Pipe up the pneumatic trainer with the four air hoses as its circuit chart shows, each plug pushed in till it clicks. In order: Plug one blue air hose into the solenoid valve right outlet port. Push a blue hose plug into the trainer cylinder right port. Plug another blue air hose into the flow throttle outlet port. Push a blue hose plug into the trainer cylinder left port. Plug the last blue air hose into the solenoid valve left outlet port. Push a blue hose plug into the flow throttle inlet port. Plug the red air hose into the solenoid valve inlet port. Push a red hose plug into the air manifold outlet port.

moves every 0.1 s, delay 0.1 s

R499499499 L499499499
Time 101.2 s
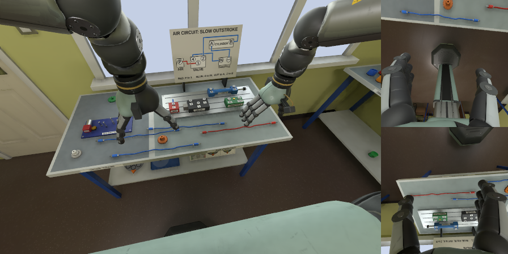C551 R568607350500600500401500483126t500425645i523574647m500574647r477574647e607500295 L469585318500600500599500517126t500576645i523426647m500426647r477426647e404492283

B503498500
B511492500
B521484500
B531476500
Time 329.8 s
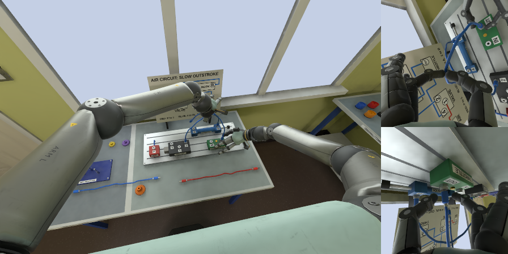C551 R548691381434567535450496414030t500476645i523602630m500524647r477598633e610596295 L526645393529579555462562431000t500511629i523418643m500493631r477418643e444568312

Rr500503497
Rr500504496
R501498497r500504496
R502497497
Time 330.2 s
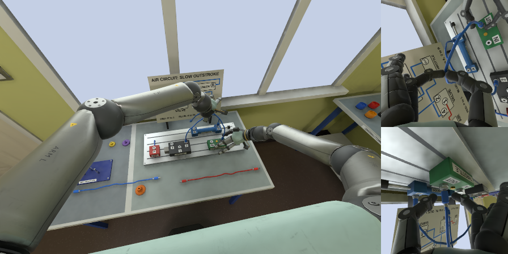C551 R548691381434567535450496414028t500476645i523602629m500522646r477599632e611596295 L526645393529579554462562431000t500511629i523418643m500493631r477418643e444568312

hold
hold
hold
Rr500504496
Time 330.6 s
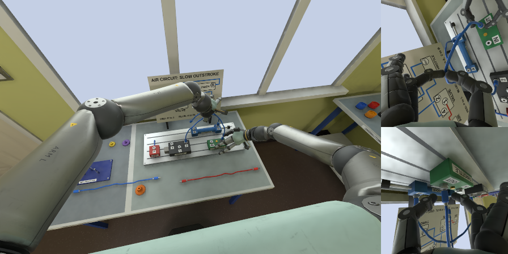C551 R548690381434567535450496414028t500476645i523602629m500522646r477598633e611596294 L526645393529579554462562431000t500511629i523418643m500493631r477418643e444568312

hold
hold
hold
Rr500504496
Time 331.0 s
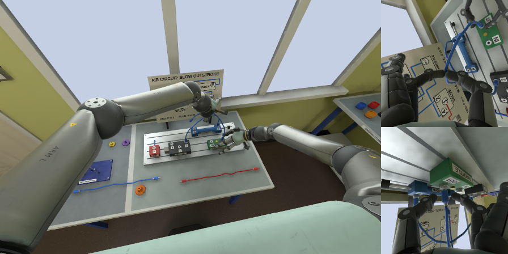C551 R548690381434567535450496414028t500476645i523602629m500522646r477598633e611596294 L526645393529579554462562431000t500511629i523418643m500493631r477418643e444568312

hold
hold
hold
Rr500504496
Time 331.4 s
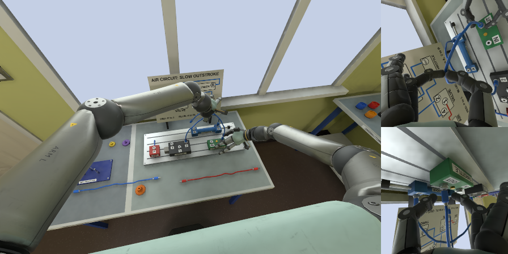C551 R548690381434567535450496414028t500476645i523602629m500522646r477598633e611596294 L526645393529579554462562431000t500511629i523418643m500493631r477418643e444568312

hold
hold
hold
Rr500504496
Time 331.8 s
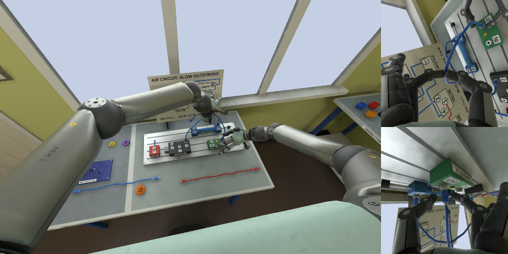C551 R548690381434567535450496414028t500476645i523602629m500522646r477598633e611596294 L526645393529579554462562431000t500511629i523418643m500493631r477418643e444568312

R500499498
R501498497
R501498497
Rr500504496
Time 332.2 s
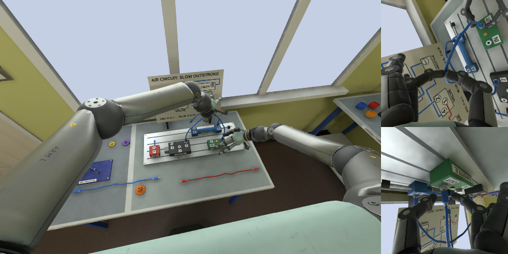C551 R549690381434567535450496414028t500476645i523602629m500522646r477597634e611596294 L526645393529579554462562431000t500511629i523418643m500493631r477418643e444568312

hold
hold
hold
Rr500504497
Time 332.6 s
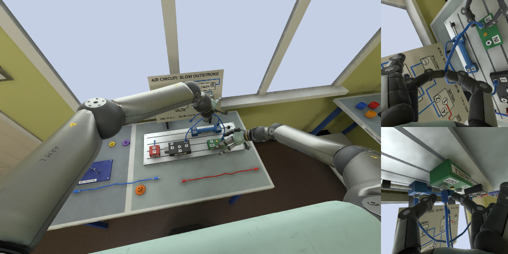C551 R549690381434567535450496414028t500476645i523602629m500522646r477597634e611596294 L526645393529579554462562431000t500511629i523418643m500493631r477418643e444568312

Rt500503500m500497500r500505495
Rt500504500m500495500
Rt500504500
Rt500504500m500495500
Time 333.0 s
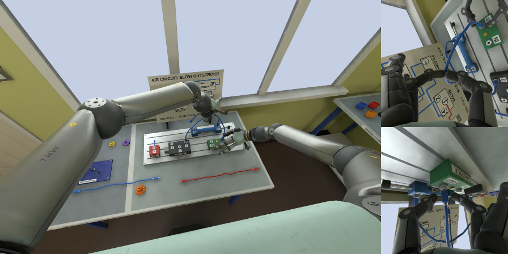C551 R549690381434567535450496414023t500478645i523602629m500519647r477598633e611596294 L526645393529579554462562431000t500511629i523418643m500493631r477418643e444568312

Rt500504500m500495500
Rt500504500m500495500
Rt500504500m500495500
Rt500504500m500500499
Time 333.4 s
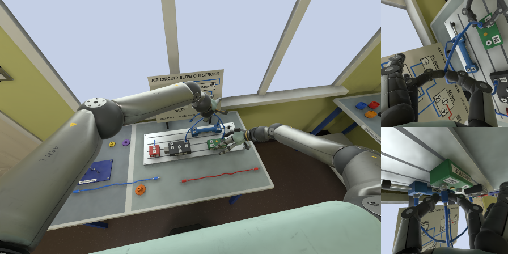C551 R549690381434567535450496414014t500483645i523602629m500514647r477598633e611596294 L526645393529579554462562431000t500511629i523418643m500493631r477418643e444568312

Rt500504500m500501499
Rt500503499m500493498
R499499498t500513494i500496503m500475489r500502498
Rt500523488i500494505m500462478r500499501
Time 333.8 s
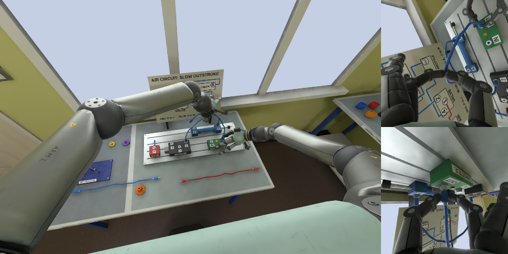C551 R549690380434567535450496414009t500486645i523601630m500512646r477598634e611596294 L526645393529579554462562431000t500511629i523418643m500493631r477418643e444568312

Rt500527484i500494505m500459472r500496503
Rt500527484i500494505r500495503
Ri500493505r500495504
Ri500493504r500493504
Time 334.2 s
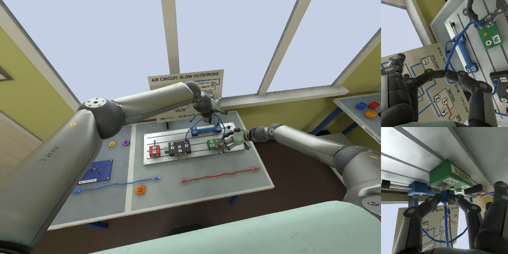C551 R549690380434567535450496414007t500487644i523594636m500511646r477592638e611596294 L526645393529579554462562431000t500511629i523418643m500493631r477418643e444568312

Rt500526485i500493504r500493504
Ri500493504
Ri500494503r500494503
Ri500494503r500494503
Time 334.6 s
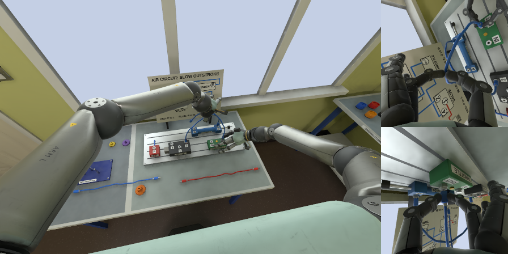C551 R549690380434567535450496414007t500487644i523585641m500511646r477585642e611596294 L526645393529579554462562431000t500511629i523418643m500493631r477418643e444568312

Ri500495503r500494503
hold
Ri500496502r500497501
hold
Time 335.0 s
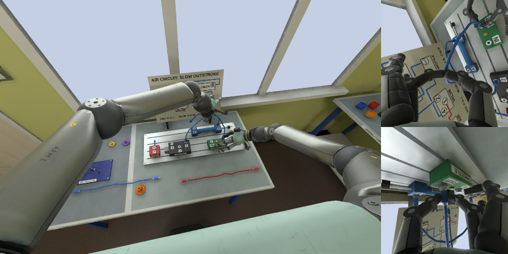C551 R549690380434567535450496414007t500487644i523579644m500511646r477578645e611596294 L526645393529579554462562431000t500511629i523418643m500493631r477418643e444568312

R499500499
R499501499
R499502499
R500504499
R500505499
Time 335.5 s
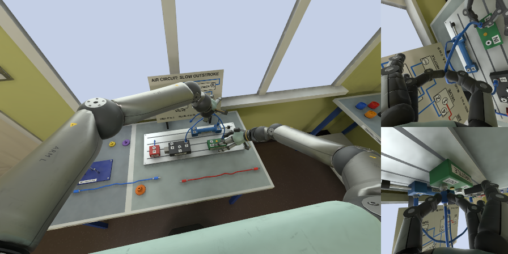C551 R549690381434567535450496414007t500487644i523578644m500511646r477577645e611596295 L526645393529579555462562431000t500511629i523418643m500493631r477418643e444568312

R500506498
R500507498
R500508498
R500508498
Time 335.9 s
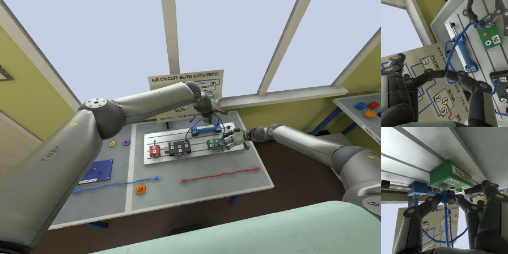C551 R549691381434566535450496414007t500487643i523578644m500511646r477577645e610597295 L526645393529579555462562431000t500511629i523418643m500493631r477418643e445568313

R500507498
R500506498
hold
hold
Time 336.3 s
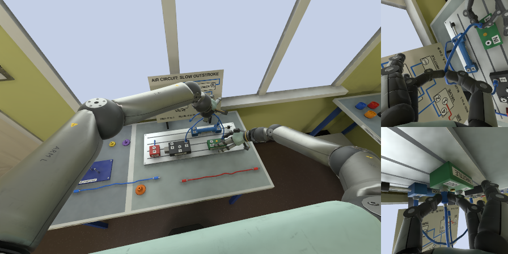C551 R549692382434566535450496414007t500487643i523578644m500511646r477577645e610597296 L526645393529579555462562431000t500511629i523418643m500493631r477418643e445568313

hold
hold
R500506498
hold
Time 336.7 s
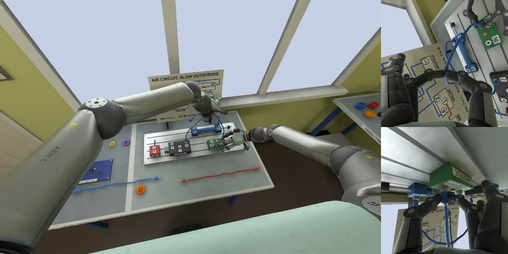C551 R549692382434566535450496414007t500487643i523578644m500511646r477577645e610597296 L526645393529579555462562431000t500511629i523418643m500493631r477418643e445568313

hold
hold
R500504498
R500501498
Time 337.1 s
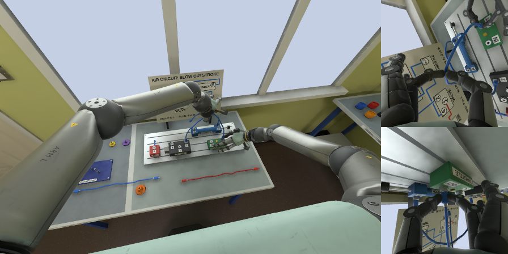C551 R549692382434566535450496414007t500487643i523578644m500511646r477577645e610597296 L526645393529579555462562431000t500511629i523418643m500493631r477418643e445568313

R500498498
R499496498
R499495498
hold
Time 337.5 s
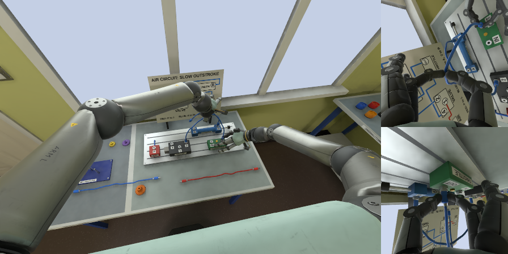C551 R549691380435567535450496414007t500487643i523578644m500511646r477577645e611596294 L526645393529579554462562431000t500511629i523418643m500493631r477418643e444568312

R499494499
hold
R499494499
hold
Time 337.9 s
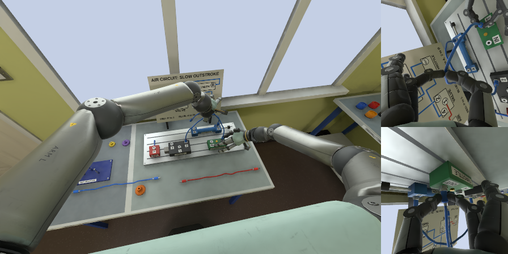C551 R548691380435567535450496414007t500487643i523578644m500511646r477577645e611596294 L526645392529579554462562431000t500511629i523418643m500493631r477418643e444568312

hold
hold
hold
hold
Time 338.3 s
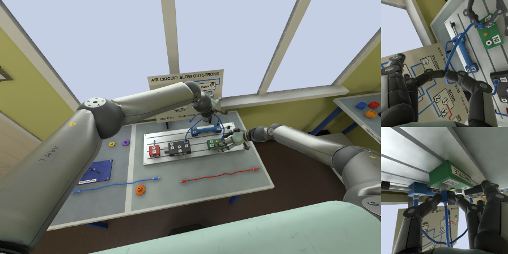C551 R548691380435567535450496414007t500487643i523578644m500511646r477577645e611596294 L526645392529579554462562431000t500511629i523418643m500493631r477418643e444568312

hold
hold
hold
hold
